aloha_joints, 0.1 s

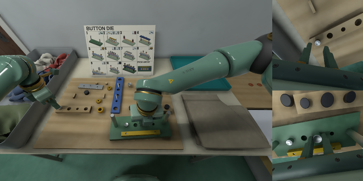R joints 106 17 -111 120 -120 84 -107, 359 -37 58, 0 -1 -100, 10 -99 1, 23. L joints 39 58 -23 111 120 -140 -136, 443 378 77, 0 0 -100, -65 -76 0, 32. Torso joints 267. Base. Head 0 50. Camera 172 0 498, 64 0 -77, 0 -100 0
[0.686, 1.010, -0.393, 1.943, 2.098, -2.436, -2.365, 0.29, 1.849, 0.294, -1.937, 2.095, -2.087, 1.470, -1.872, 0.21, 0.267, 0.000, 0.000, 0.000, -0.002, 0.874]

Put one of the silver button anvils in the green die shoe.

[0.643, 0.974, -0.373, 1.928, 2.033, -2.417, -2.400, 0.29, 1.839, 0.291, -1.944, 2.088, -2.101, 1.460, -1.866, 0.00, 0.267, 0.000, 0.000, 0.000, -0.003, 0.874]
